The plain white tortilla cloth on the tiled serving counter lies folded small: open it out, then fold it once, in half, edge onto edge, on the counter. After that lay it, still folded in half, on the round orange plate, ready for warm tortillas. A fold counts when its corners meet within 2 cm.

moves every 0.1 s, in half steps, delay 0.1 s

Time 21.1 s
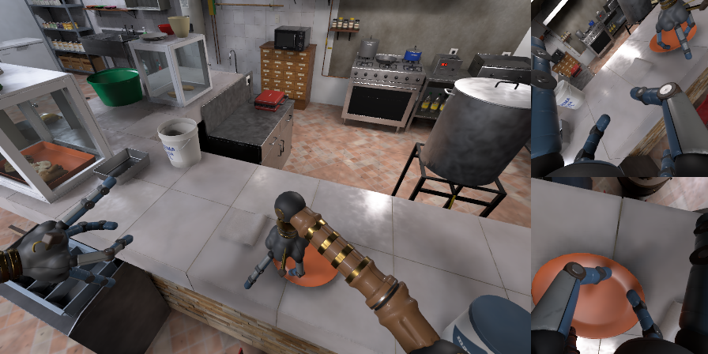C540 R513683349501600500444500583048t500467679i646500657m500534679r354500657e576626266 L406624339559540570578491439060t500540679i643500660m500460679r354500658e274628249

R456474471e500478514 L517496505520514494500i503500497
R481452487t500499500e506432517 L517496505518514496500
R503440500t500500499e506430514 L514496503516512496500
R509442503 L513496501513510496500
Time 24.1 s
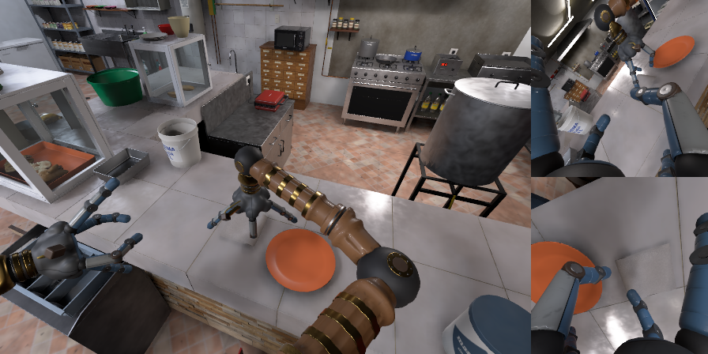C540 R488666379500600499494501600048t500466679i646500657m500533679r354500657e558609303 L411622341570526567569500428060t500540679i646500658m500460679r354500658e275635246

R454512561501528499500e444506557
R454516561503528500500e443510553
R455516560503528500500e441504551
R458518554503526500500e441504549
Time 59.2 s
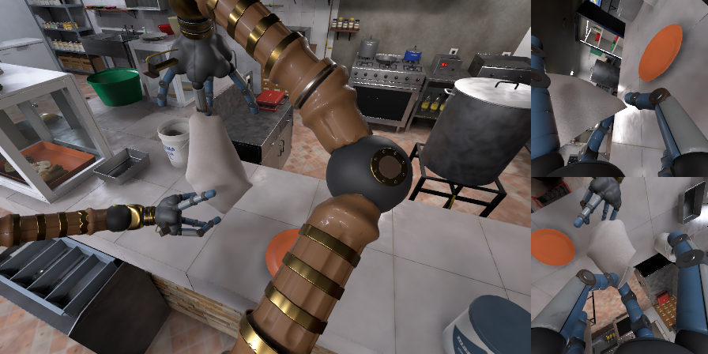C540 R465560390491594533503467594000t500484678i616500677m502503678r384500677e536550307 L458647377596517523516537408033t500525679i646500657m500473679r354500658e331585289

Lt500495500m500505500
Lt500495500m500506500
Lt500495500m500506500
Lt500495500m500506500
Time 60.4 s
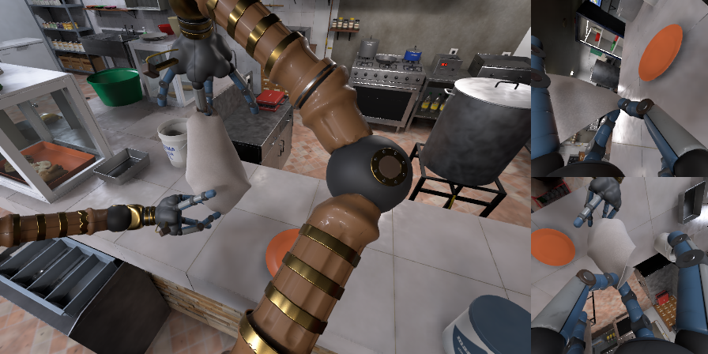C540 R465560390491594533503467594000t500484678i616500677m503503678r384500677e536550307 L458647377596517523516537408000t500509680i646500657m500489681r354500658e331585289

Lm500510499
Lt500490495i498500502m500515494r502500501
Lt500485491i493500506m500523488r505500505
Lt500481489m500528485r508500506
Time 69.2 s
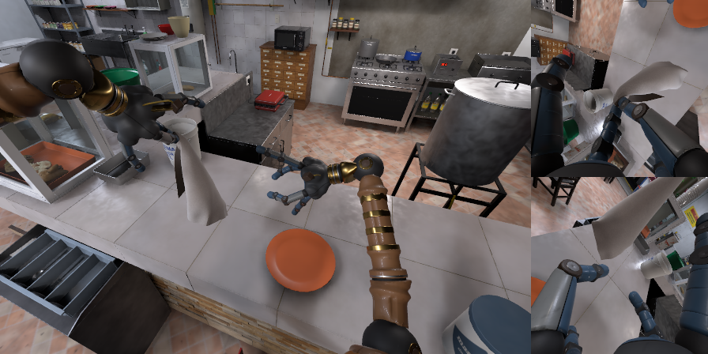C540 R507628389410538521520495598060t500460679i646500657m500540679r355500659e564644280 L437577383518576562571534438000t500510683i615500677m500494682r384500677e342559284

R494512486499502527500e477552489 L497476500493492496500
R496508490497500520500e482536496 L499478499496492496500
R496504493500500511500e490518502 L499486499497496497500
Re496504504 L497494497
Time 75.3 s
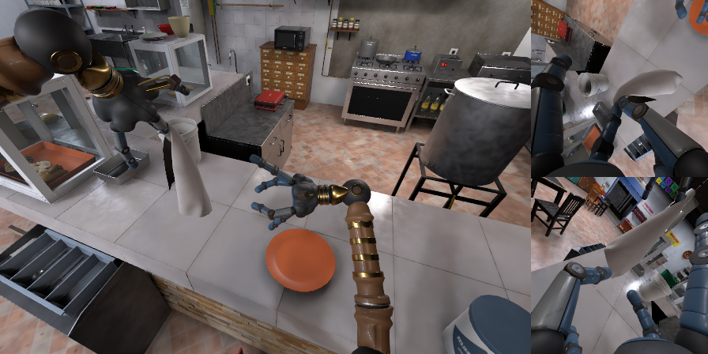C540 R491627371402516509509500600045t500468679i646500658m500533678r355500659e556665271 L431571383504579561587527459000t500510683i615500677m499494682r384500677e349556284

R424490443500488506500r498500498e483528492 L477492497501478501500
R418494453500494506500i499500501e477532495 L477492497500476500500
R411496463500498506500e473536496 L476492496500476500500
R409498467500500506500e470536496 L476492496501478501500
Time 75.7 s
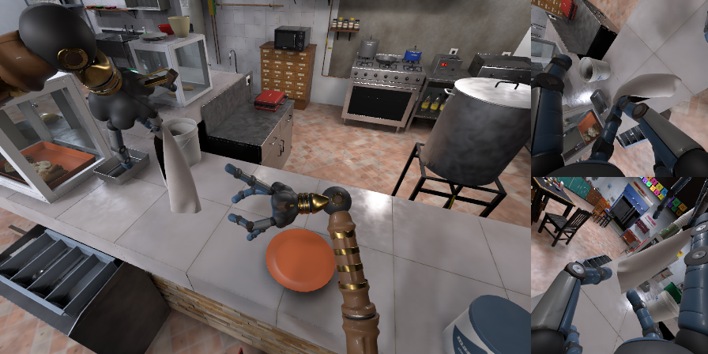C540 R474626360401512503503500600046t500468679i646500658m500532679r356500659e552672269 L425570384493579561593527475000t500510683i615500677m499494682r384500677e352554283

R411498468500502506500e469536497 L476492496501478501500
R411498468501502504500e467536496 L477492497500476500500
R411500468501504504500r497500497e466534497 L479494496500476500500
R415500475501508507500e466536492 L479492496500478500500
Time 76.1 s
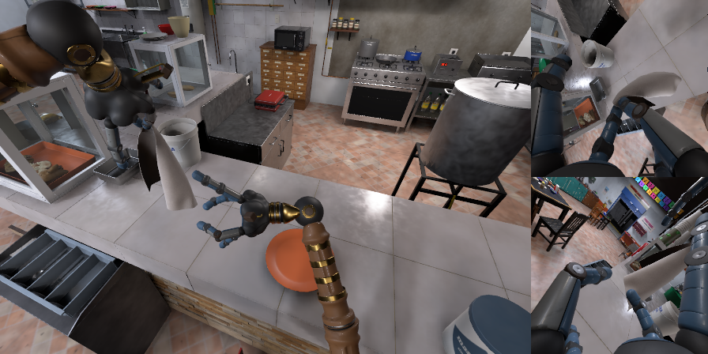C540 R454626354401509504504500600046t500468679i646500658m500532679r356500660e545680267 L420568384482579559596527492000t500510683i615500677m498494682r384500677e356552283

R423502484501512507500e465538488 L477492497501478501500
R429506492501520507500e462540482 L477492497501476501500
R434508499501524507500 L479492496500476500500
R436508502503528508500e442552477 L476492496500478500500
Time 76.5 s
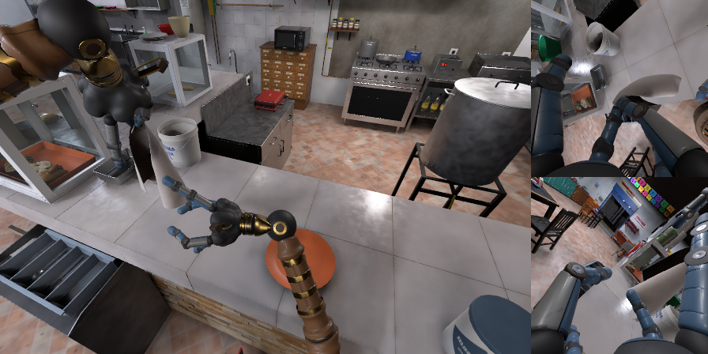C540 R438627352401505514514500599046t500468679i646500658m500532679r356500660e539686265 L416567384473579556596528507000t500510683i615500677m498495682r384500677e360551282

R435508503503530508500e412566475 L477492497501478501500
R435506503501530507500e405564474 L476494496501476501500
R436506505503530506500e411554474 L476492496500478500500
R443506503503526506500e402552474 L479492496500480500500
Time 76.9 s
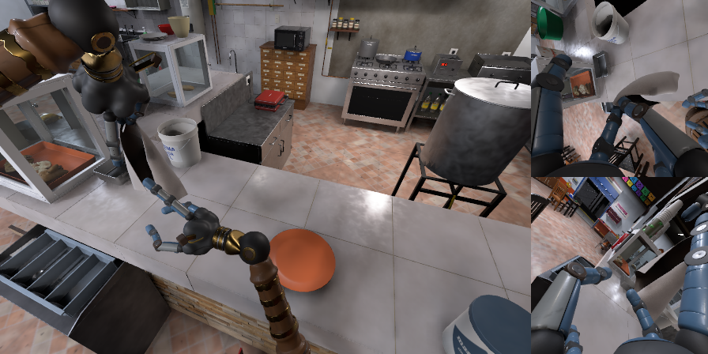C540 R424628353406499534534500594045t500468679i646500658m500532679r356500660e523699259 L410566384464579550593528524000t500510683i615500677m498495682r384500677e366550282

R453506502501522507500e395548476 L482494496501480501500
R475504500500514503500e432528484 L490496496501488501500
R493500499
hold
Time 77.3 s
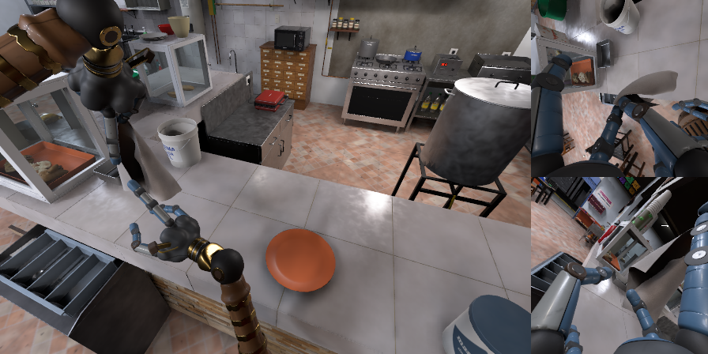C540 R415629355413495548548500588045t500468679i646500658m500532679r356500660e503708254 L406565384458579544589527536000t500511683i615500677m498495681r384500677e372550281

L499498496
hold
hold
L494498494
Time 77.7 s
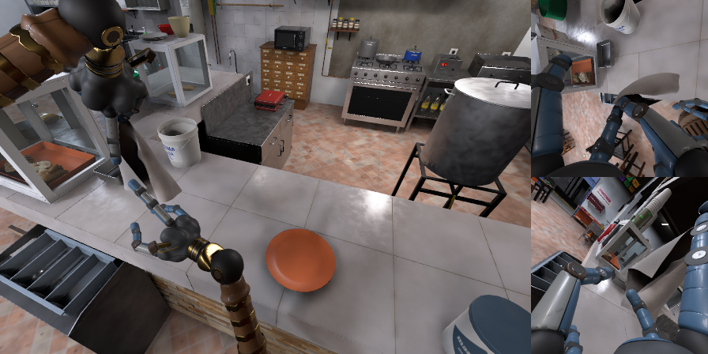C540 R415629355413495548548500587045t500468679i646500658m500532679r356500660e503708254 L407565384458579545589528536000t500511683i615500677m498495681r384500677e371550281

L494498494
R499500496 L496498496
hold
hold
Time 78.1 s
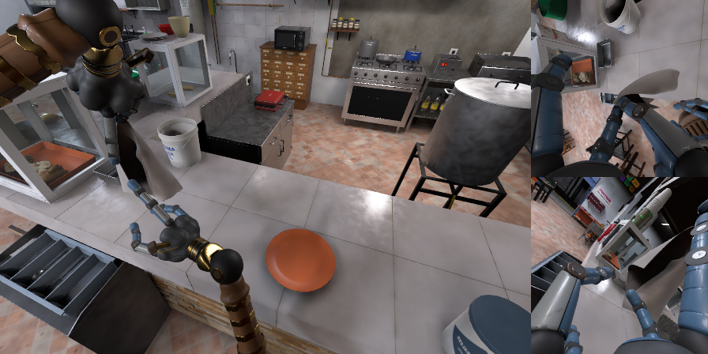C540 R415630355413495548548500587045t500468679i646500658m500532679r356500660e503708254 L406565384458579545589528536000t500511683i615500677m498495681r384500677e371550281

hold
hold
hold
hold
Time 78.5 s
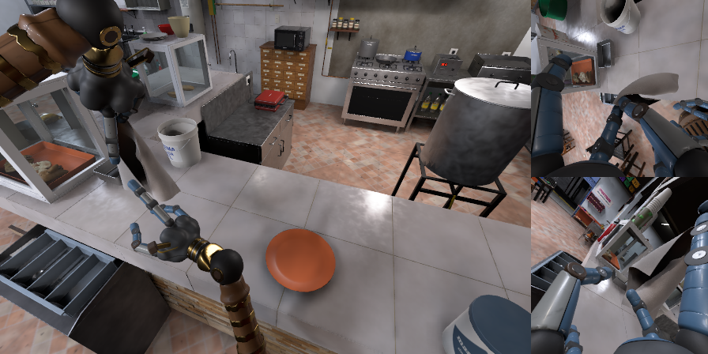C540 R415630355413495548548500587045t500468679i646500658m500532679r356500660e503708254 L406565385458579545589528536000t500511683i615500677m498495681r384500677e371550281

hold
hold
hold
hold
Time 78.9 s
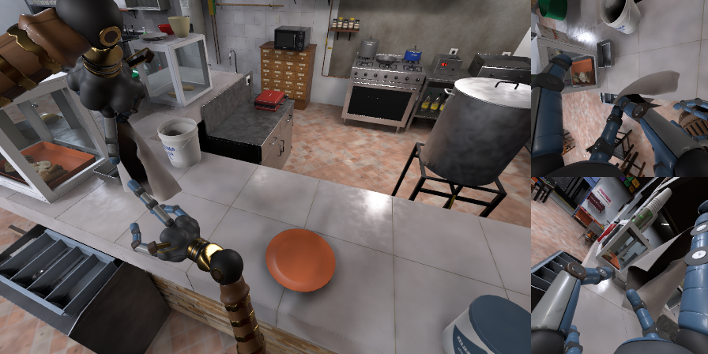C540 R415630355413495548548500587045t500468679i646500658m500532679r356500660e503708254 L406565385458579545589528536000t500511683i615500677m498495681r384500677e371550281

hold
hold
hold
hold
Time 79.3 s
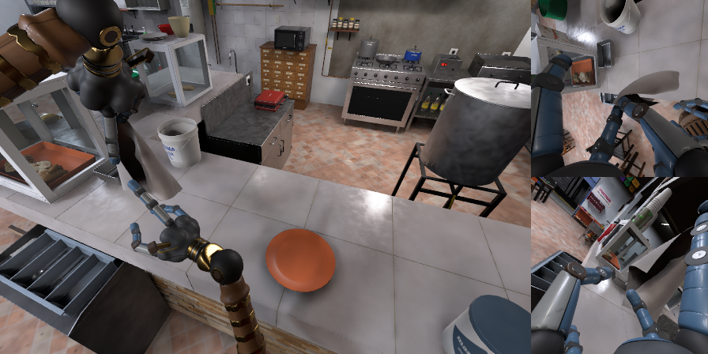C540 R415630355413495548548500587045t500468679i646500658m500532679r356500660e503708254 L406565385458579545589528536000t500511683i615500677m498495681r384500677e371550281

hold
hold
hold
hold
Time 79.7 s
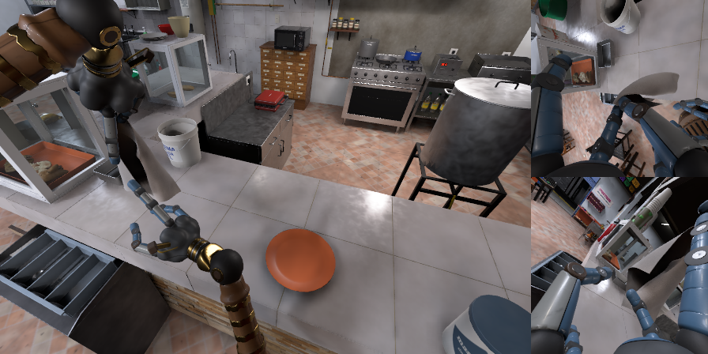C540 R415630355413495548548500587045t500468679i646500658m500532679r356500660e503708254 L406565385458579545589528536000t500511683i615500677m498495681r384500677e371550281

hold
hold
hold
hold
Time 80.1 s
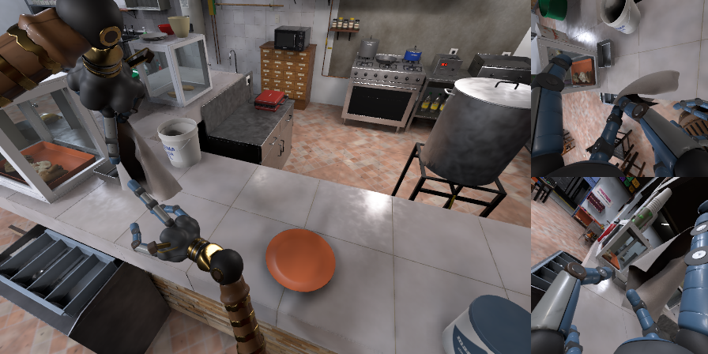C540 R415630355413495548548500587045t500468679i646500658m500532679r356500660e503708254 L406565385458579545589528536000t500511683i615500677m498495681r384500677e371550281

hold
hold
hold
hold
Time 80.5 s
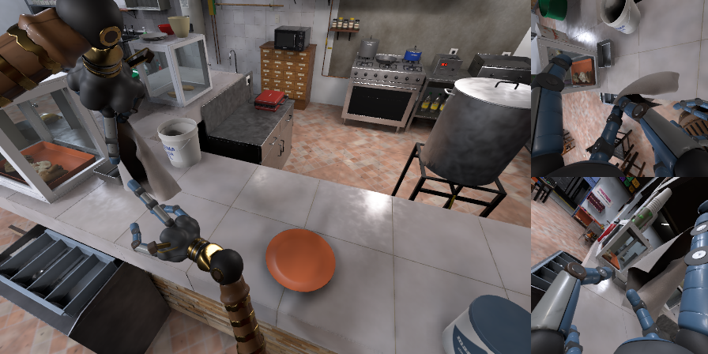C540 R415630355413495548548500587045t500468679i646500658m500532679r356500660e503708254 L406565385458579545589528536000t500511683i615500677m498495681r384500677e371550281

hold
hold
hold
hold
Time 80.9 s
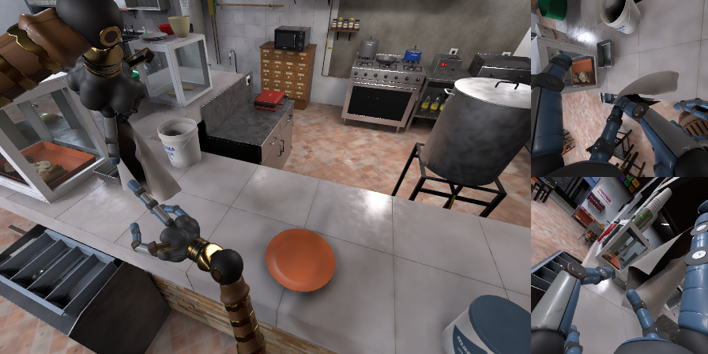C540 R415630355413495548548500587045t500468679i646500658m500532679r356500660e503708254 L406565385458579545589528536000t500511683i615500677m498495681r384500677e371550281

hold
hold
hold
hold
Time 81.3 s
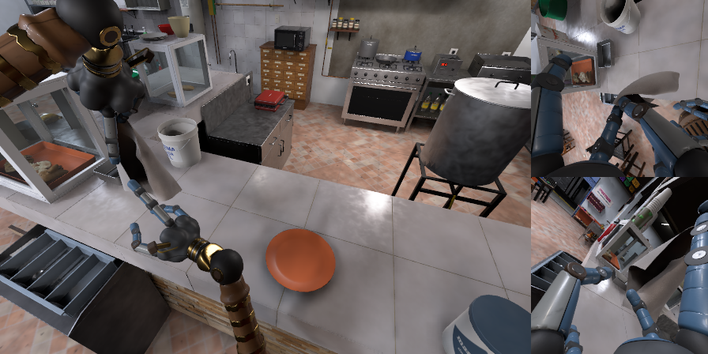C540 R415630355413495548548500587045t500468679i646500658m500532679r356500660e503708254 L406565385458579545589528536000t500511683i615500677m498495681r384500677e371550281

hold
hold
hold
hold
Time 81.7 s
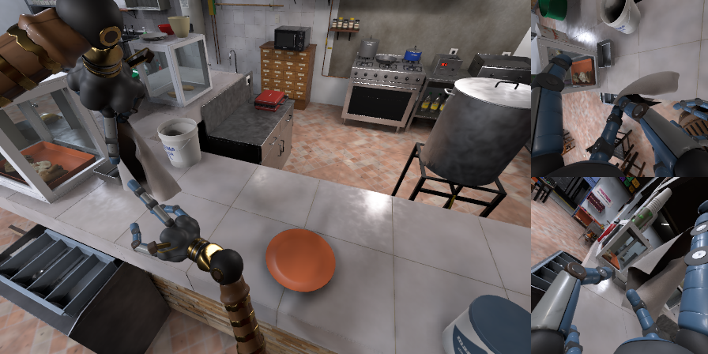C540 R415630355413495548548500587045t500468679i646500658m500532679r356500660e503708254 L406565385458579545589528536000t500511683i615500677m498495681r384500677e371550281

R492490509493500507500
R485484521485500516500
R482482527480500517500
R483482528479500519500
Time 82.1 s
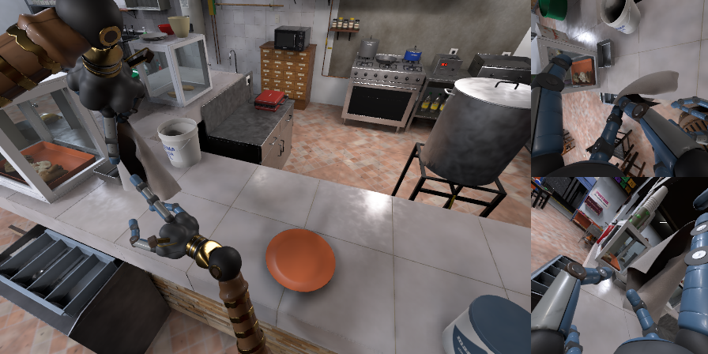C540 R413628359413493549548511587045t500468679i646500658m500532679r356500660e505706259 L406565384458579545589528536000t500511683i615500677m498495681r384500677e371550281

R483482528479502519500
R482480527482502519500
R483480523485502516500
R487478519489500511500
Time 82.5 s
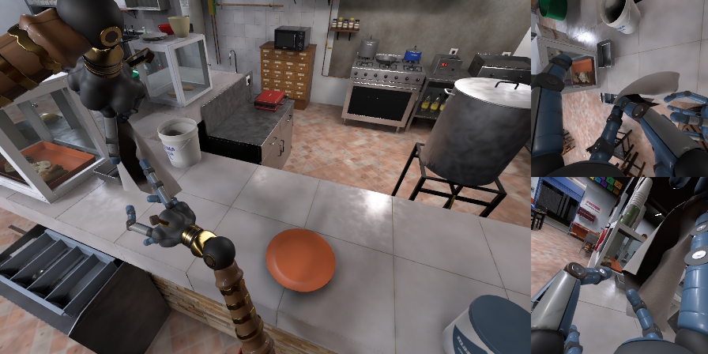C540 R409624366414489550545531584045t500468679i646500658m500532679r356500660e505704266 L406565385458579545589528536000t500511683i615500677m498495681r384500677e371550281

R490478513493500507500
R493478510e514484528
R493478507e517482528
R493478507e514482528
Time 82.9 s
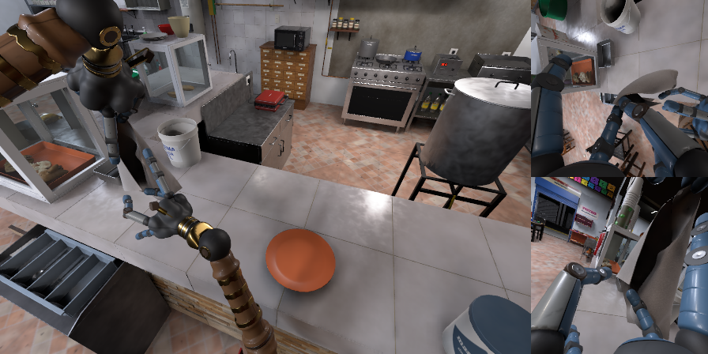C540 R407619370415488551544537582045t500468679i646500658m500532679r356500660e509700273 L406565385458579545589528536000t500511683i615500677m498495681r384500677e371550281

R493476507e510484527
R493478504e509484525
R496486501e504492516
Re501498507
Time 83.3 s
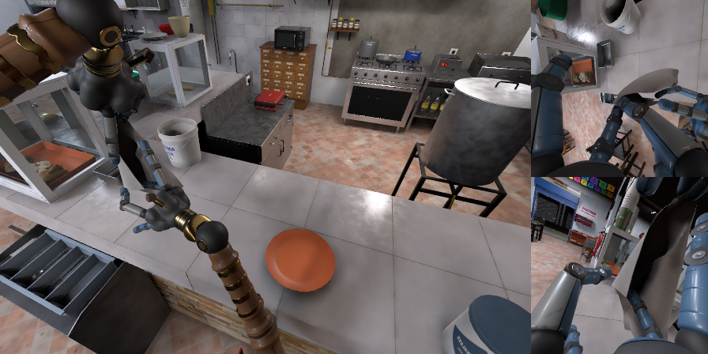C540 R406615372415488551544537582045t500468679i646500658m500532679r356500660e510697277 L406565385458579545589528536000t500511683i615500677m498495681r384500677e371550281

hold
hold
hold
hold
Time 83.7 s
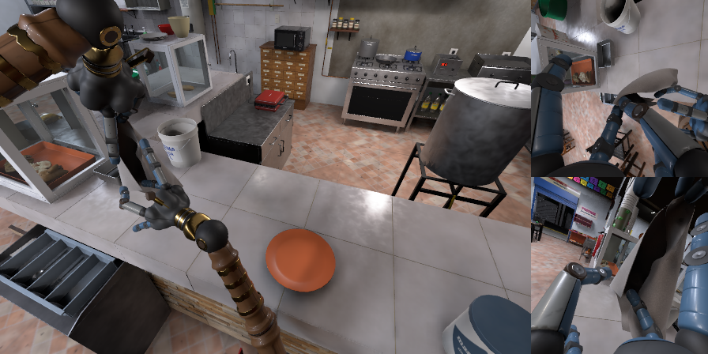C540 R406615372415488551544537582045t500468679i646500658m500532679r356500660e510697278 L406565384458579545589528536000t500511683i615500677m498495681r384500677e371550281

hold
Rt500504500m500497500r498500498
Rt500505500m500496500
Rt500505500m500495500
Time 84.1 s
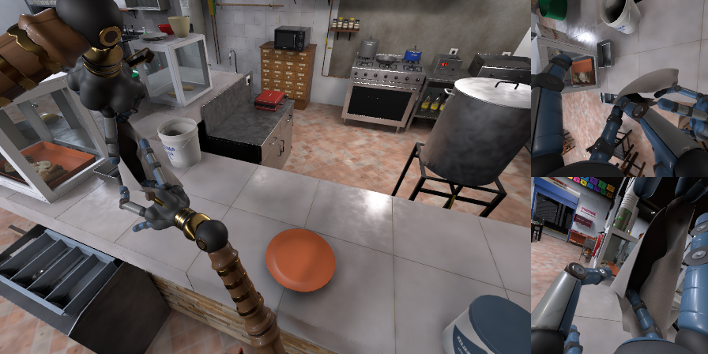C540 R406615372415488551544537582043t500469679i646500658m500531679r357500660e510697278 L406565385458579545589528536000t500511683i615500677m498495681r384500677e371550281

Rt500505500m500495500r497500497
Rt500505500m500495500
Rt500505500m500495500
Rt500505500m500495500
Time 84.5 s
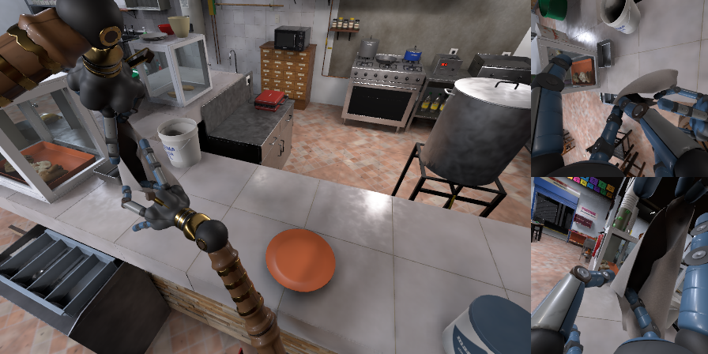C540 R406615372415488551544537582029t500477679i646500658m500525679r358500661e510697278 L406565385458579545589528536000t500511683i615500677m498495681r384500677e371550281

Rt500505500m500495500
Rt500506500m500495500
Rt500506500m500495500
Rt500506500m500495500
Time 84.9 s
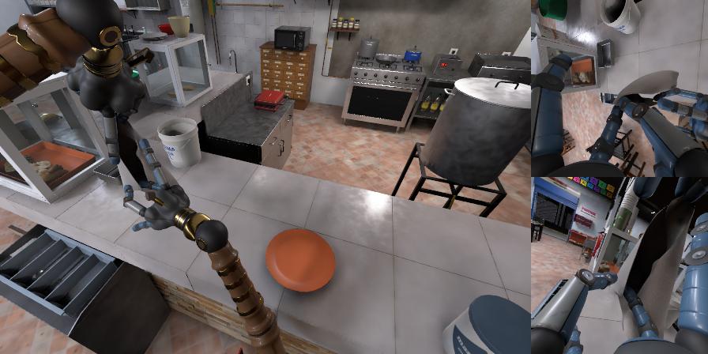C540 R406615372415488551544537582017t500483679i646500658m500520679r358500661e510697278 L406565385458579545589528536000t500511683i615500677m498495681r384500677e371550281

Rt500506500m500494500
Rt500506500m500494500
Rt500506500m500494500
Rt500506499m500494499
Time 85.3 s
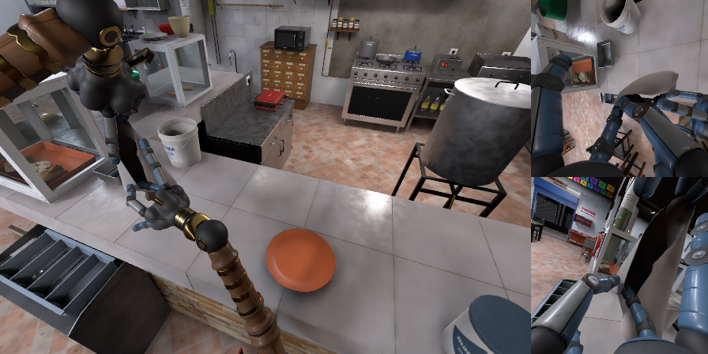C540 R406615372415488551544537582005t500490680i646500658m500514679r358500661e510697278 L406565385458579545589528536000t500511683i615500677m498495681r384500677e371550281

Rt500507500m500494499
Rt500507500m500493500
Rm500492501
Rt500508497m500491495
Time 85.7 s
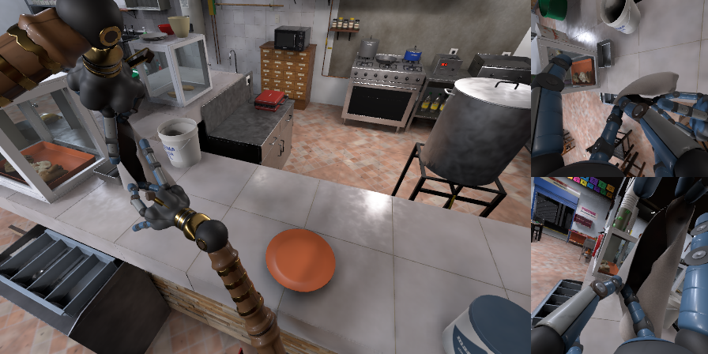C540 R406615372415488551544537582000t500493682i646500658m500513682r358500661e510697278 L406565385458579545589528536000t500511683i615500677m498495681r384500677e371550281

Rt500514493i497500502m500483489r499500499
Rt500519490i493500506m501477484r503500503
Rt500519490i492500507m501475484r507500505
Ri492500506r508500506
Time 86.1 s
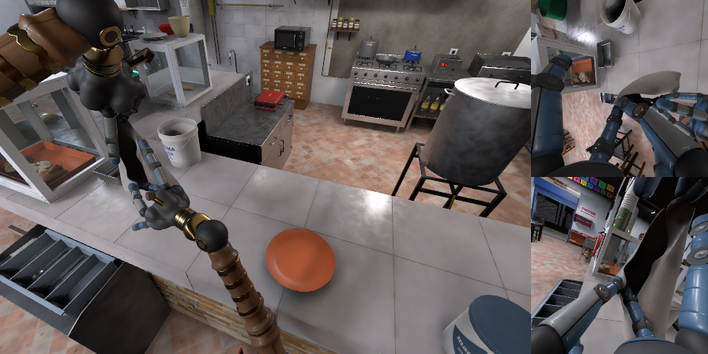C540 R406615372415488551544537582000t500495681i641500662m499511681r362500664e510697278 L406565385458579545589528536000t500511683i615500677m498495681r384500677e371550281

Ri492500506r508500506
Ri492500506r508500505
Ri492500505r507500505
Ri492500505r504500503
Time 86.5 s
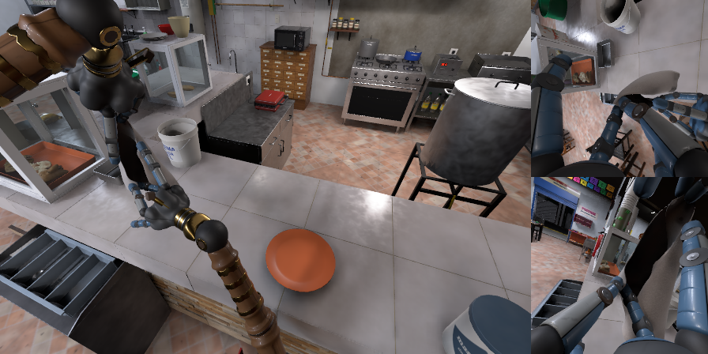C540 R406615372415488551544537582000t500496681i631500669m499511681r371500671e510697278 L406565385458579545589528536000t500511683i615500677m498495681r384500677e371550281

Ri496500502r504500503
Ri495500503r500500499
Ri495500503
Ri494500503
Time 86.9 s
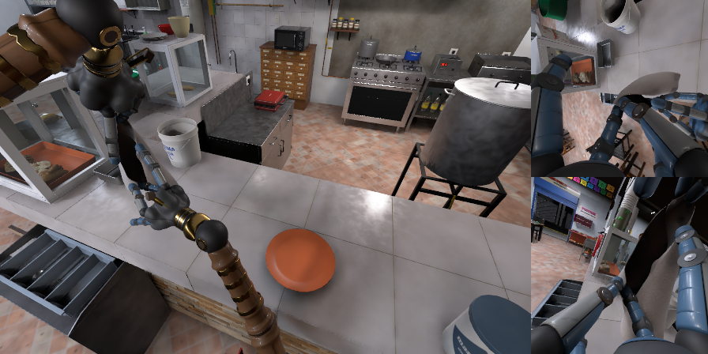C540 R406615372415488551544537582000t500496681i624500674m499511681r376500674e510697278 L406565385458579545589528536000t500511683i615500677m498495681r384500677e371550281

hold
hold
Ri497500501
Ri497500501
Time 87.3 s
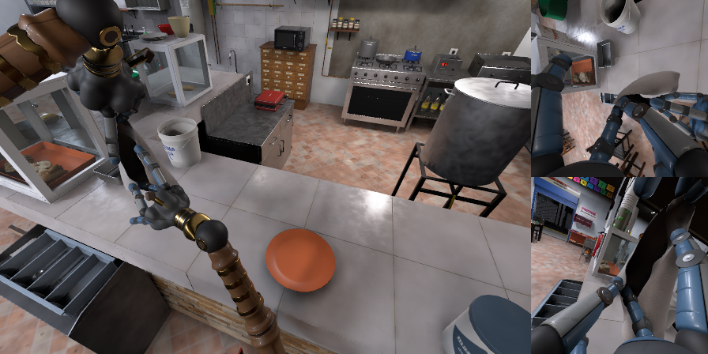C540 R406615372415488551544537582000t500496681i620500675m499511681r377500675e510697278 L406565385458579545589528536000t500511683i615500677m498495681r384500677e371550281

Ri496500501
hold
hold
hold
